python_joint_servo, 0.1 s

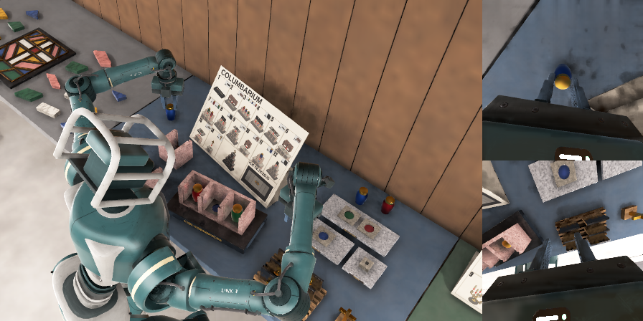R joints 127 50 -103 98 -64 103 -142, 430 -251 201, 0 0 -100, 18 -98 0, 45. L joints 111 78 -104 90 -85 97 -117, 427 483 66, 0 -1 -100, 77 -63 0, 28. Torso joints 255. Base. Camera -144 -752 1308, 39 53 -75, 83 -56 4
right.servo_j([2.217, 0.878, -1.793, 1.712, -1.125, 1.795, -2.485])
right.gripper.move(0.045)
left.servo_j([1.937, 1.354, -1.809, 1.570, -1.486, 1.692, -2.046])
left.gripper.move(0.028)
torso.move(0.255)
base.move(0.000, 0.000, 0.000)

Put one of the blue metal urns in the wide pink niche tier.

right.servo_j([2.220, 0.883, -1.794, 1.719, -1.123, 1.795, -2.465])
left.servo_j([1.946, 1.358, -1.802, 1.578, -1.484, 1.707, -2.040])
left.gripper.move(0.020)
